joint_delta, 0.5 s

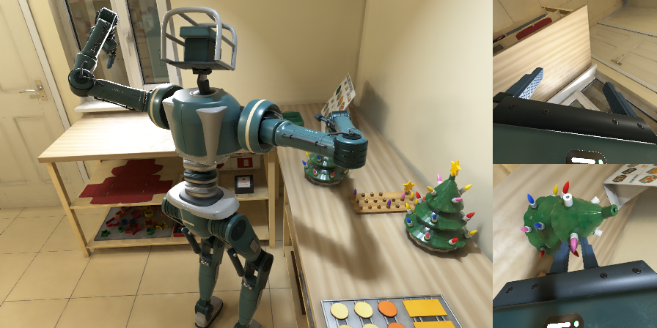R joints 75 106 -81 133 -96 43 -62, 385 -360 210, 61 25 -76, 79 -5 62, 22. L joints 62 141 -24 102 88 -108 -32, 84 632 538, 5 64 -77, -2 77 64, 110. Torso joints 427. Base. Camera -808 -734 835, 71 49 -51, 54 -84 -5

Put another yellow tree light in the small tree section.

R530536514411624602273504 L498500501499500500500500 B500500500
